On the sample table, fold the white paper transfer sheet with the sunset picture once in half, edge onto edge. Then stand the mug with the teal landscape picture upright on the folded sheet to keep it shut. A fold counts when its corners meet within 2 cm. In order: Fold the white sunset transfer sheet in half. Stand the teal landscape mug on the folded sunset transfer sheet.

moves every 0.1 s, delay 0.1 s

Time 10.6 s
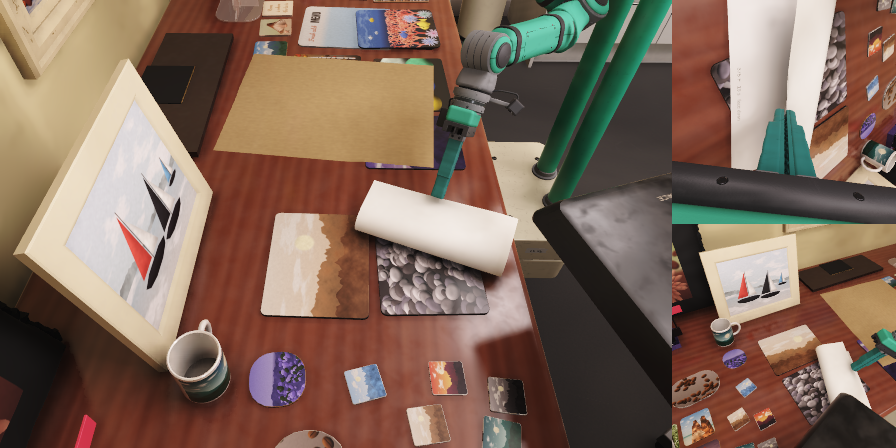C550 R551682424475581447464441427001e635635533

R512519523504500498500
R512520523504500498500
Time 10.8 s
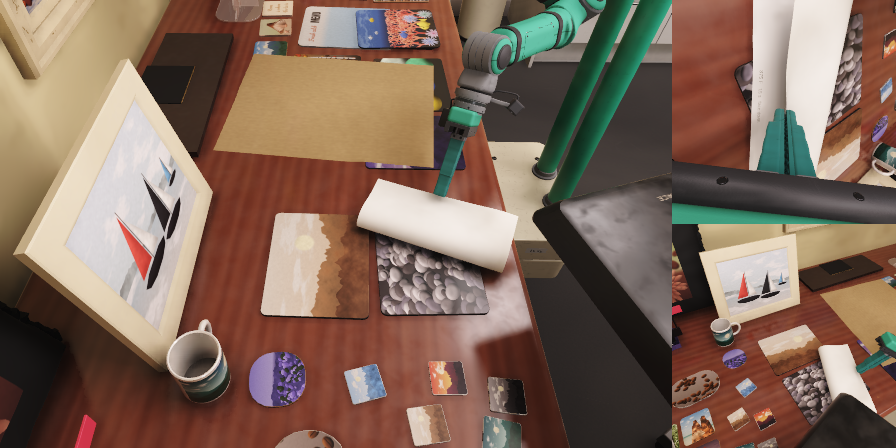C550 R553687430475583449464444426001e636634539

R512520523504500498500
R511518521504500498500
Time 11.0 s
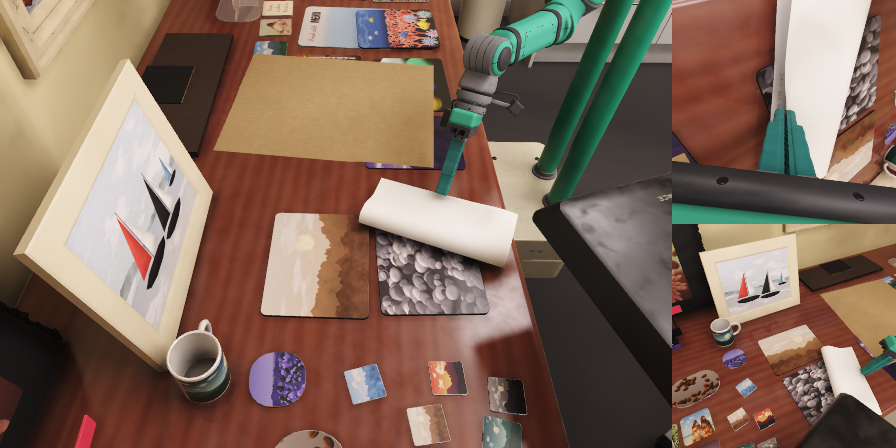C550 R556691435477584451463446424001e636632543

R509515518503500499511
R506510512502500499500
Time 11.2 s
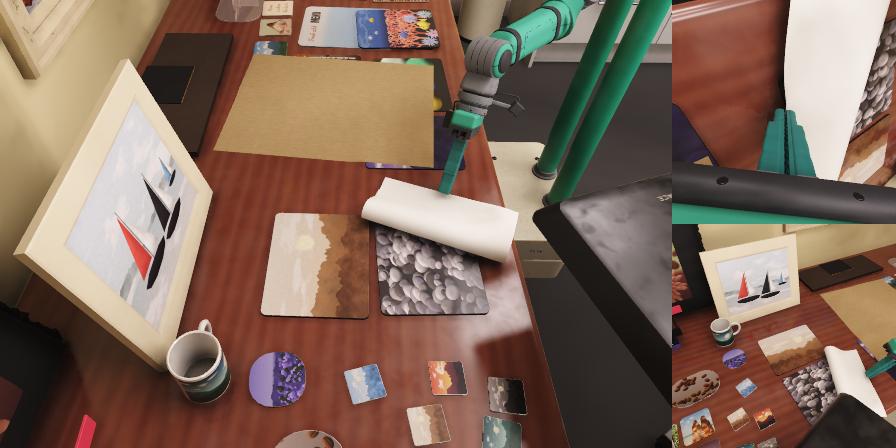C550 R558695439478586454462449423001e636631547

hold
hold
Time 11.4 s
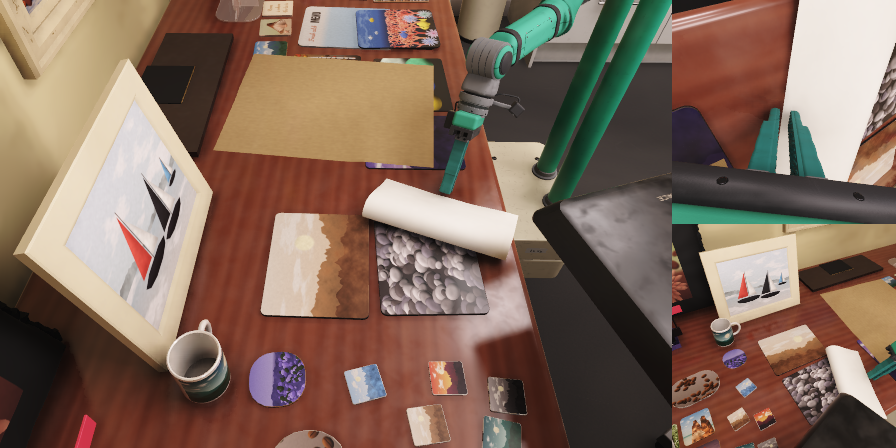C550 R559697441478586454462449422012e636631548

hold
hold
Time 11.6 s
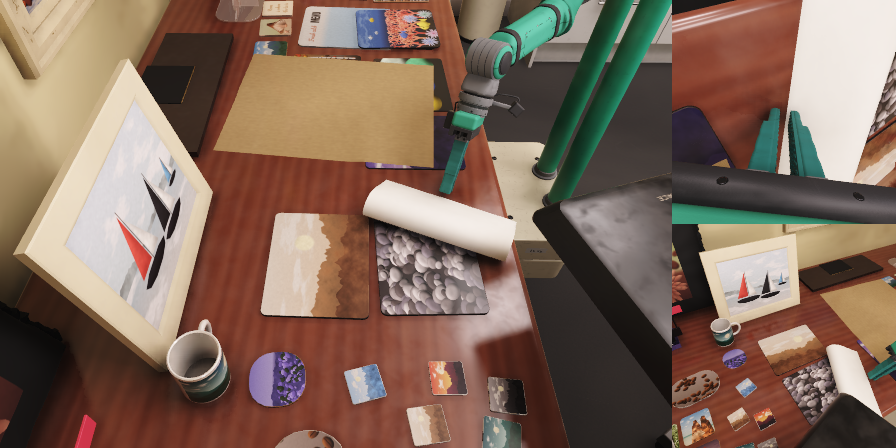C550 R559697441478586455462450422012e636631548

hold
R499495499511500495500
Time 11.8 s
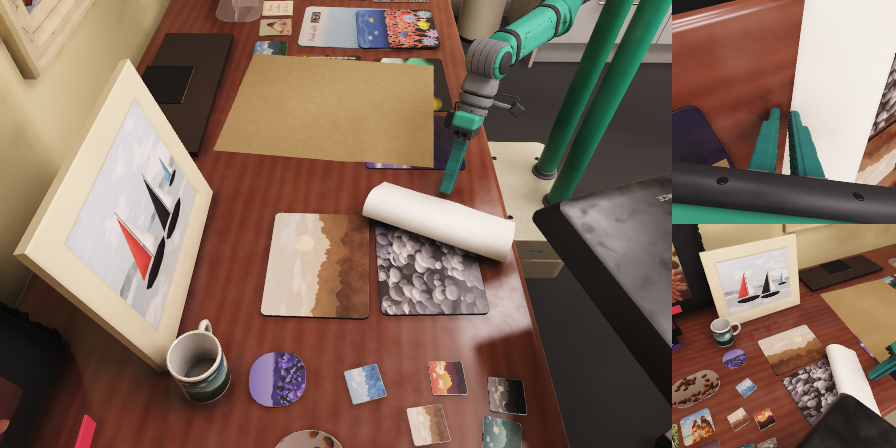C550 R559696441478586455462450422012e637631548

R499489498521500490503
R497484496523503488500
